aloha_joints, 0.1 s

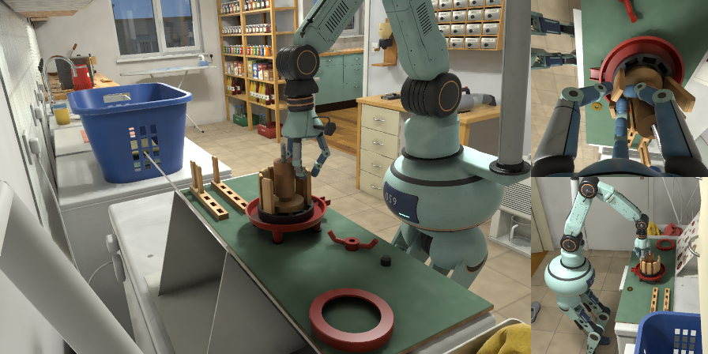R joints -8 12 115 2 47 22, 398 69 147, -4 4 -100, 96 -27 -5, 16, tips 0 -19 146, 11 9 144, -9 10 144. Torso joints 280. Base. Camera 808 881 473, -33 -88 -34, -93 37 -6
[-0.143, 0.217, 2.004, 0.032, 0.821, 0.390, 0.11, 0.000, -0.019, 0.146, 0.011, 0.009, 0.144, -0.009, 0.010, 0.144, 0.280, 0.000, 0.000, 0.000]

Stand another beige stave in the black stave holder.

[-0.143, 0.217, 2.004, 0.032, 0.821, 0.391, 0.18, 0.000, -0.022, 0.147, 0.018, 0.011, 0.146, -0.018, 0.011, 0.146, 0.280, 0.000, 0.000, 0.000]
